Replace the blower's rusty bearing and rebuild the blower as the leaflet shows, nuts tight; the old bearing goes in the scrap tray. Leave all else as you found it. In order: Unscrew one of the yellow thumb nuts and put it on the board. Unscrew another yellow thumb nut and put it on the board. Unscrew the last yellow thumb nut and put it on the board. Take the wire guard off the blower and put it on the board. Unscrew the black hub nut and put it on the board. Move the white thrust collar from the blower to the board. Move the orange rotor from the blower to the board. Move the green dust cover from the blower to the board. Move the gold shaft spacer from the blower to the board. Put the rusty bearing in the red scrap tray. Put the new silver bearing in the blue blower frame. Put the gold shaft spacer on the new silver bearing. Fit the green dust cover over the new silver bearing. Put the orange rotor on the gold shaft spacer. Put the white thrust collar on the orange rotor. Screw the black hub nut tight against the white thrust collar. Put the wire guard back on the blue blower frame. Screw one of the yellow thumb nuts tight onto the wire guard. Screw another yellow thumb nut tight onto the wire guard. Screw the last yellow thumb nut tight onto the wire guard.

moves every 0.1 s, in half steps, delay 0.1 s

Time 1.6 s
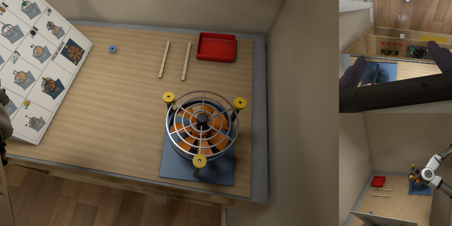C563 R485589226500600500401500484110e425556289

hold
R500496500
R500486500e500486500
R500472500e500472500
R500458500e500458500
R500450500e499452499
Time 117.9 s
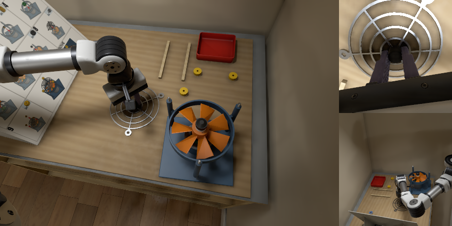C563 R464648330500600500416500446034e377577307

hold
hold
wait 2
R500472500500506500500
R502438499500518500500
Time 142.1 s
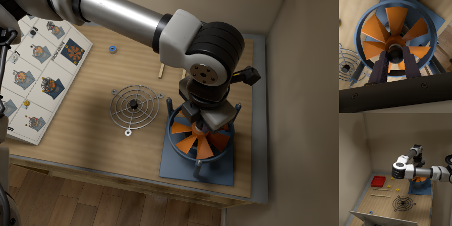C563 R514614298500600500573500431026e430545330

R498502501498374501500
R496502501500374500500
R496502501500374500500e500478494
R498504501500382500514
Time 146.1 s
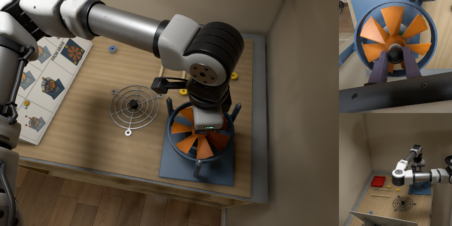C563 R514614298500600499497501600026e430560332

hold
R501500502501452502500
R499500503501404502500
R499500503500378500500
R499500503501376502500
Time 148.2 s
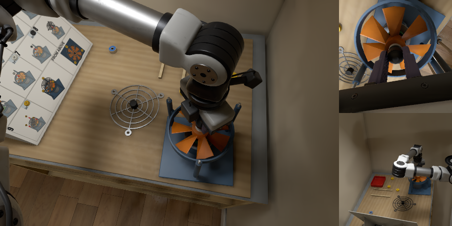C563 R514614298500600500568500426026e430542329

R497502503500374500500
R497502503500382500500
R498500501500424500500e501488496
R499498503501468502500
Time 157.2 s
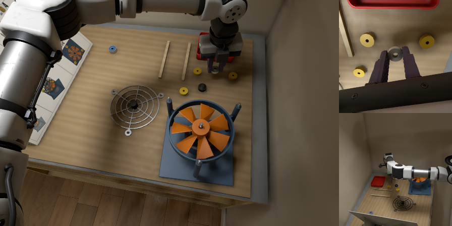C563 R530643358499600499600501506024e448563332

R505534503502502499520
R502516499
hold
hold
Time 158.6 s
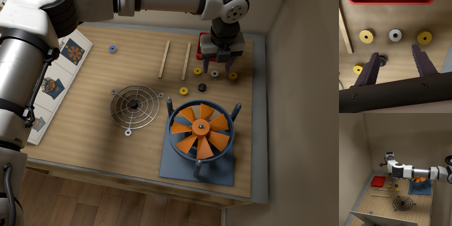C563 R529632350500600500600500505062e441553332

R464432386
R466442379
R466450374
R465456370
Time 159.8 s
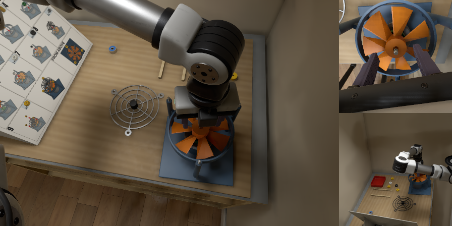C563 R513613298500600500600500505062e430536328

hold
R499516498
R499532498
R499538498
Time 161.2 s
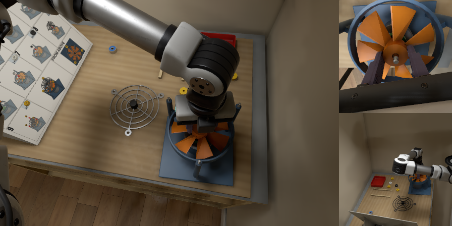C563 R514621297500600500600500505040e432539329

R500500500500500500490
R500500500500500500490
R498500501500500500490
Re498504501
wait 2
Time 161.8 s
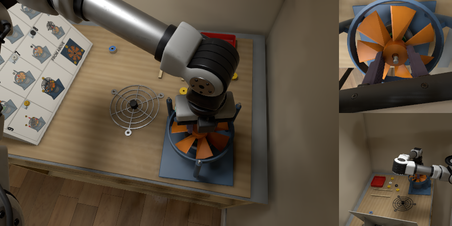C563 R514621297500600500600500505040e431540329

hold
hold
R498480501
R498462501
R498446501
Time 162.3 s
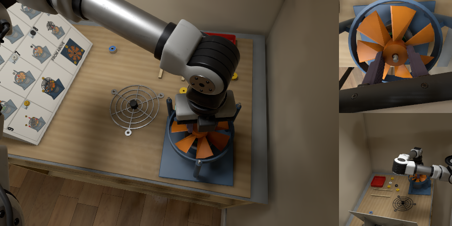C563 R514617297500600500600500505040e431538328

R498444501
R498448501
R500456500
R500474500
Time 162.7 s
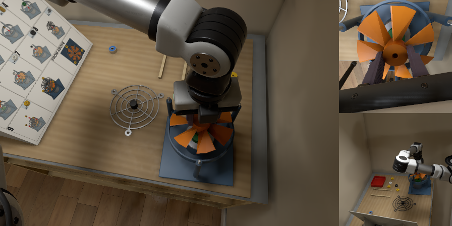C563 R513607298500600500600500505040e429533327

R500490500
hold
hold
R496478508e490526508
R488456521e479532507
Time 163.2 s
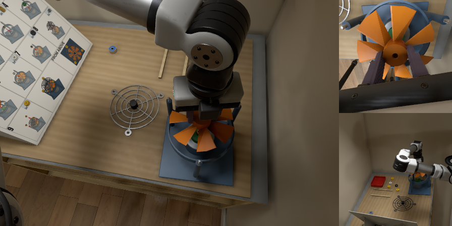C563 R513605298500600500600500505040e428534327

R472448547
R455456572
R439472596
R429490610
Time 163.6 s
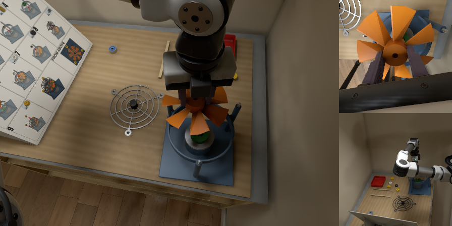C563 R507596309500600500600500505040e415537325

R427504615
R428514613
R430522612
R429528615e456516483
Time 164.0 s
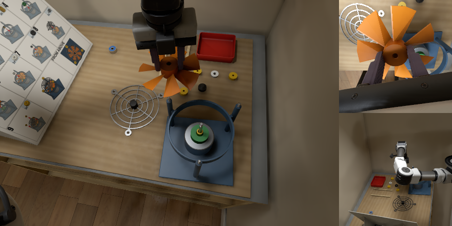C563 R491598334500600499600500505040e401542321

R429536615
R429542615
R434554611
R438564605
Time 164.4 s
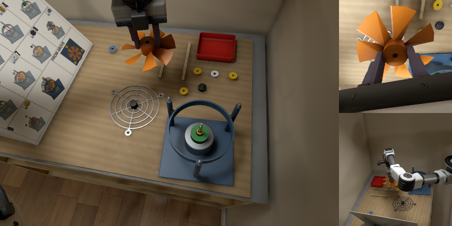C563 R478605355500600499600500505040e395547319

R445580594
R452596584
R464610563
R475616544
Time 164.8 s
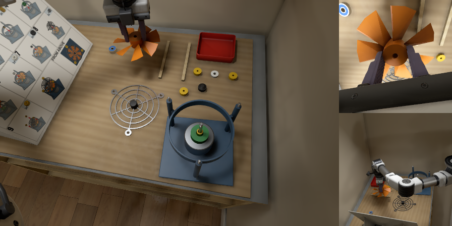C563 R466625375500600499600500505040e395557321

R487606523
R495590510
R501562502
R504538499500500500522
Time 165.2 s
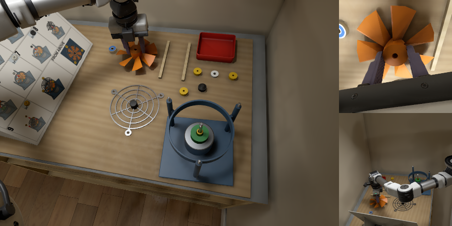C563 R464642378500600500600500505040e396567322

R504516499
hold
hold
hold
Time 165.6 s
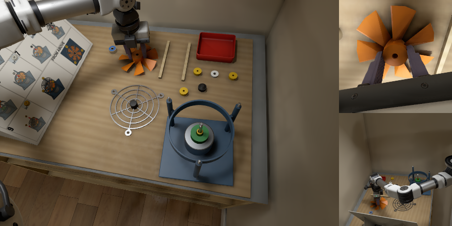C563 R464645378499600500600501505046e396568322

hold
hold
hold
R501474497500500500504
R503444495
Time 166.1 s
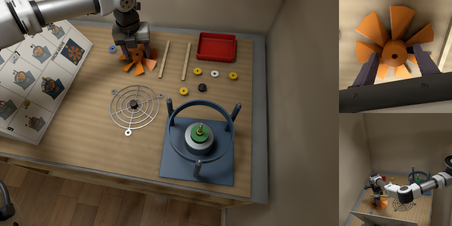C563 R465645378500600499600500505066e396567322

R511418482502502499500
R523410463500504500500e489460493
R535412442500506500500
R545420428
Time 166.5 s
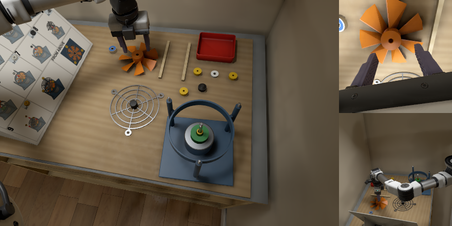C563 R468629373500600500600500503066e394559321

R554432410498506501500
R560438402498506501500
R564448394500506500500
R565454392500506500500
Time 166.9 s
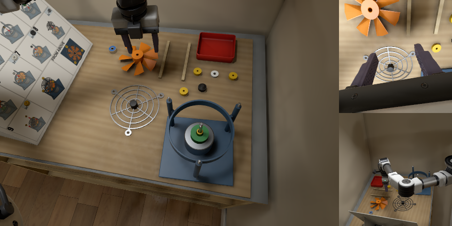C563 R478615354500600500600500500066e395550320

R569460390498506501500
R571462392498506501500
R573468391
R573472391497504499500
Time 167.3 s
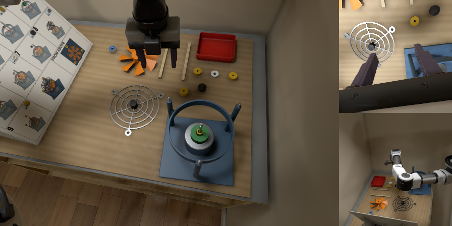C563 R492607332499600501600501495066e404544323

R573478389497506499500
R571488390499506498500e581486521
R563510399500506500500e581496521
R553536413
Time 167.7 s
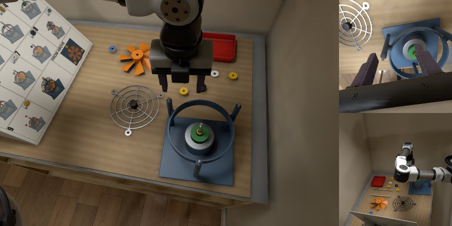C563 R506603310500600501600500492066e420540327

R538568437498504501500
R526588459497506499500
R512584479
R504562492
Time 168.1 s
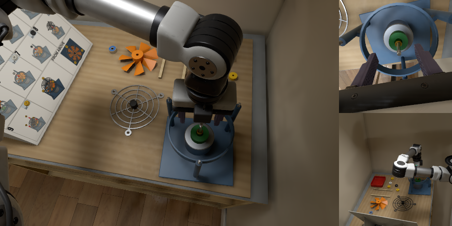C563 R513617298499600500599501488066e430546330

R500532500
R500512500
hold
hold
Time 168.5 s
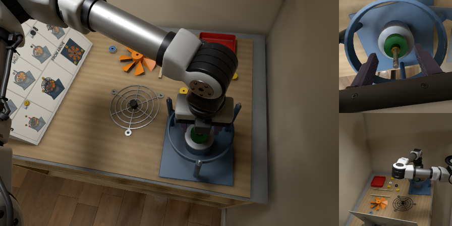C563 R513623298500600500599500488066e431548331

hold
R503518501
R503534501
R502542499
R500534500
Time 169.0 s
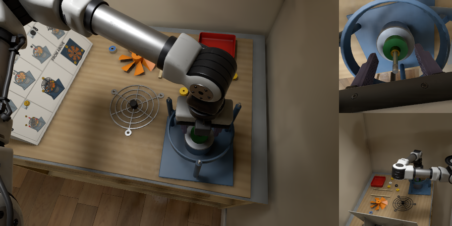C563 R514628298500600500599500488066e432551331

R500520500
R500508500
hold
R500500500500502500460
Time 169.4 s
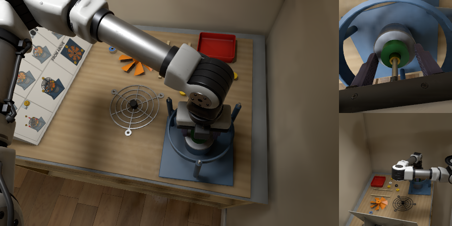C563 R514631298500600500599500488066e432552332

R500500500500502500460
R500500500500500500460
hold
R500500500500500500460
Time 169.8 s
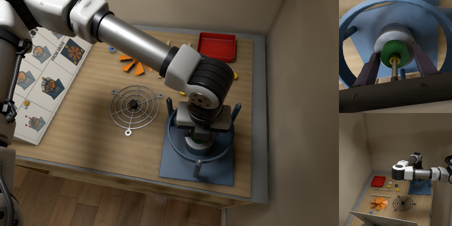C563 R514631298500600500599500488046e432552332

R500500500500500500490
R500500500500500500490
R500500500500500500490
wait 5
R499480498
R497460499
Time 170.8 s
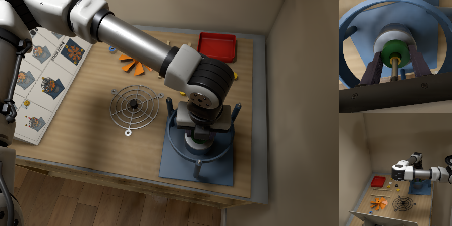C563 R514630298500600500599500488046e432552331

R500444500
R500440500
R502438499e492474494
R500440500e492478494
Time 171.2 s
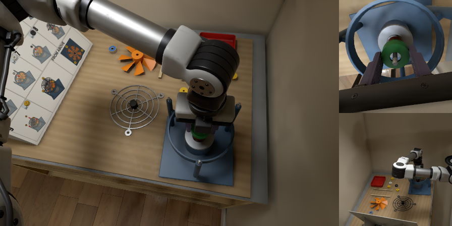C563 R514618297500600500599500488046e430546330

R500446500
R500454500
R500472500
hold
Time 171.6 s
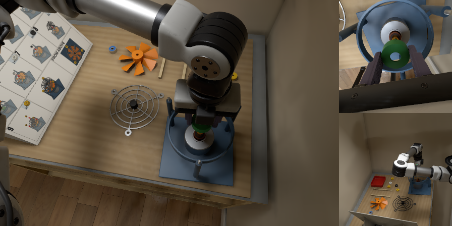C563 R514609297500600500599500488046e429542329

hold
hold
hold
R509494514
R517490532
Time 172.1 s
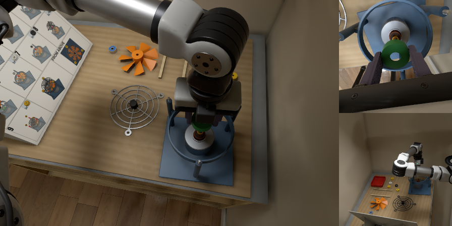C563 R514609298500600500599500488046e430542329

R534492563
R545502584
R555514600
R556526606502500499500
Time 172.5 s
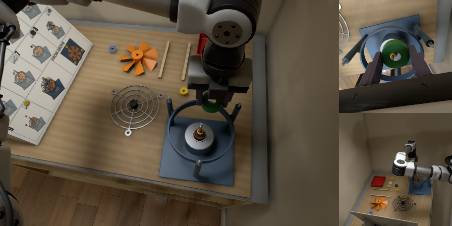C563 R523609313499600499599501488046e434544330

R553544602
R551560595
R543576578
R537588561
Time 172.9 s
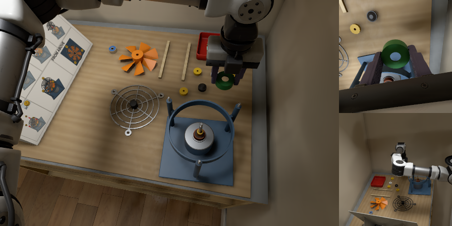C563 R533620332499600499599501488046e443552331

R530602545
R522610533
R513600519
R506580506
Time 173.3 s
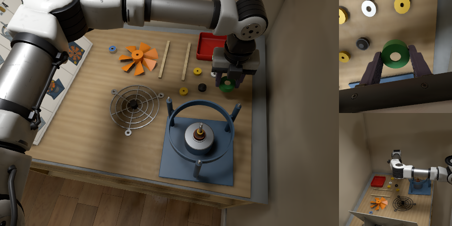C563 R537641340499600499599501488046e450563332

R503552501
R500532500502500499520
R500514500
hold
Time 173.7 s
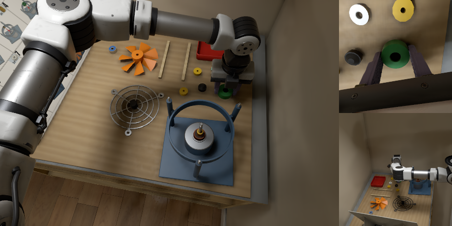C563 R538648340500600500599500488046e451567332

hold
hold
hold
hold
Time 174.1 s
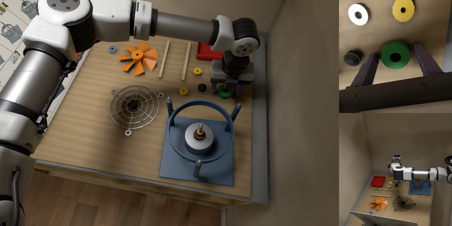C563 R538648340500600500599500488066e450567332

hold
R500472500500500500468
R500440500e492478503
R496402495e484458501
R490382484e481442500
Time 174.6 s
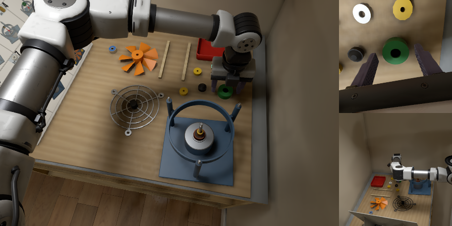C563 R538641340500600500599500488066e449563332

R481372468e470428498
R472378448
R459392429
R450408413
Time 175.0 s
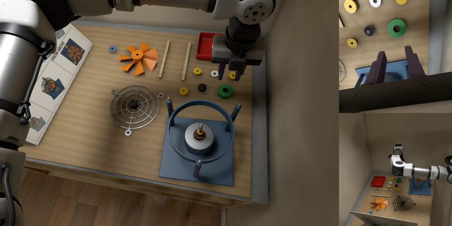C563 R533616332500600501599500488034e442548331

R442428401
R437450393
R440482396
R448514408
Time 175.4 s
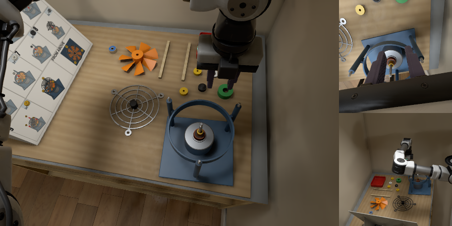C563 R521602312500600501599500488034e431540329

R460552431
R471578453e494536508
R484580472
R495564485
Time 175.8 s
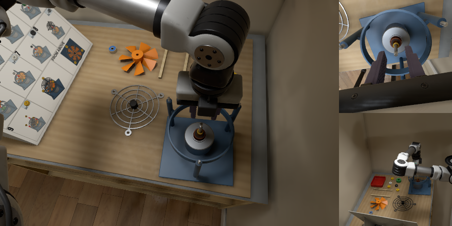C563 R514613299500600501599500488034e429544330

R498536494
R499514498
hold
hold
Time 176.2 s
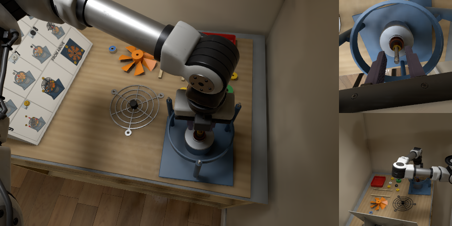C563 R513620298500600500599500488034e430547330

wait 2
R501500502
hold
R501500502
hold
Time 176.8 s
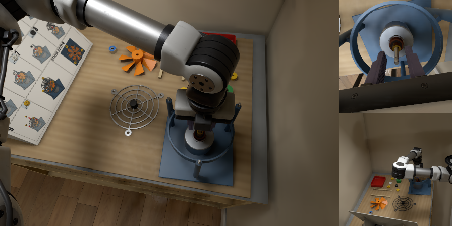C563 R513620299500600500599500488034e430547330

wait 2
R501520496
R502540493
R502548493
R501540496
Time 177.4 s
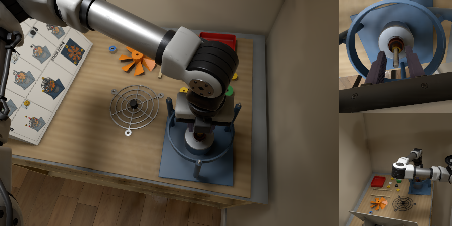C563 R514625298500600500599500488034e432550331

R499524498
hold
hold
R500498500500500500466
